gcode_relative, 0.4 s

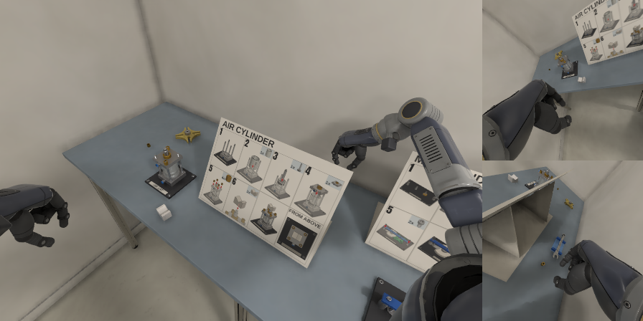R 525 -492 175, 0 0 -100, 84 55 0, 12, tips 15 27 124, 15 66 125, 6 43 74, -10 40 66, -21 39 59. L 444 227 283, 1 0 -100, -90 43 -1, 12, tips 15 -28 124, 15 -66 125, 7 -44 74, -10 -40 66, -21 -39 60. Base. Head -18 42. Camera 113 -26 673, 71 -23 -67, -31 -95 0

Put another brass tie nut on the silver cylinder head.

T1 G91 G1 X25.9 Y-10.8 Z-34.0 A-0.2 B0.1 C2.0 S14.8
T2 G91 G1 X0.3 Y-0.1 Z-0.1 A0.0 B0.0 C0.0 S11.1
